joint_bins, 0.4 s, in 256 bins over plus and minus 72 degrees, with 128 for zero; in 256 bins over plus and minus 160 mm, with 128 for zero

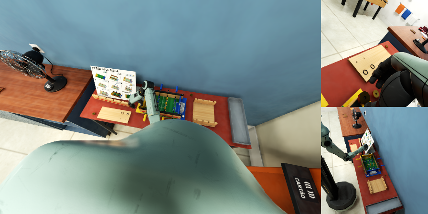R joints -32 20 78 37 -94 -82, 448 370 110, 0 0 -100, -47 88 0, 43, tips 17 23 149, 31 85 150, 8 85 149, -13 49 79. Torso joints 804. Base. Head 20 62. Camera 91 22 945, 44 16 -88, 34 -94 0

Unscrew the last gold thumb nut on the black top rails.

126 128 127 128 129 129 69 130 131 128 128 128 128 128 128 128 128 128 128 128 128 128 128 128 128
